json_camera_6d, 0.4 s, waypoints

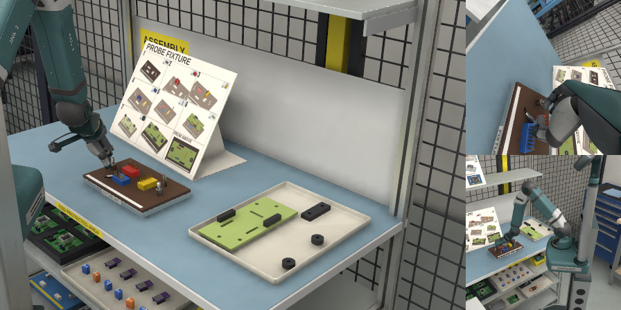R -308 25 1581, 38 80 46, -19 -42 89, 6, tips 18 32 107, 18 62 108, 6 44 74. Base. Camera 1608, 1 -91 -42
{"arm": {"position": [-0.308, 0.025, 1.581], "rotation": [-0.903, 0.429, 0.010, -0.190, -0.419, 0.888], "gripper": 0.006, "thumb": [0.018, 0.032, 0.107], "index": [0.018, 0.062, 0.108], "middle": [0.006, 0.044, 0.074]}, "base": [0.000, 0.000, 0.000]}

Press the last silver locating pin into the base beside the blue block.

{"arm": {"position": [-0.308, 0.041, 1.589], "rotation": [-0.906, 0.422, 0.017, -0.182, -0.427, 0.886], "gripper": 0.005, "thumb": [0.018, 0.032, 0.106], "index": [0.018, 0.063, 0.108], "middle": [0.006, 0.044, 0.074]}, "base": [0.000, 0.000, 0.000]}
